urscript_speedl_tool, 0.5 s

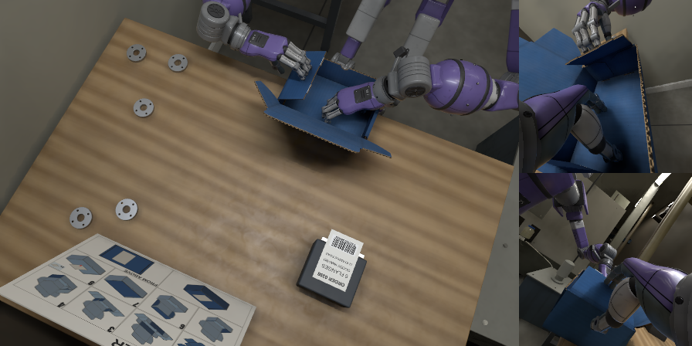R 76 894 543, 58 77 -27, 70 -64 -33, 69, tips 15 5 124, 21 90 125, 4 88 125, -13 90 122. L 216 975 468, -2 100 4, 100 2 8, 78, tips 15 2 125, 21 -89 126, 4 -95 125, -13 -94 122. Base. Camera 1792, -1 96 29, 100 1 0

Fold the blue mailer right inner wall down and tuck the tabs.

speedl(in_tool([0.000, 0.007, 0.035, 0.30, -0.01, 0.00]), a=5) # right
rq_move(135) # right
set_thumb([0.002, 0.038, -0.002]) # right
set_index([0.001, -0.025, 0.000]) # right
set_middle([0.000, -0.014, -0.002]) # right
set_ring([0.000, -0.007, 0.000]) # right
speedl(in_tool([0.000, 0.000, 0.000, 0.00, 0.00, 0.00]), a=5) # left
rq_move(85) # left
set_thumb([-0.002, 0.004, 0.000]) # left
set_index([0.000, -0.002, 0.000]) # left
set_middle([0.000, 0.000, 0.000]) # left
set_ring([0.000, 0.000, 0.000]) # left
set_base([0.000, 0.000, 0.000])
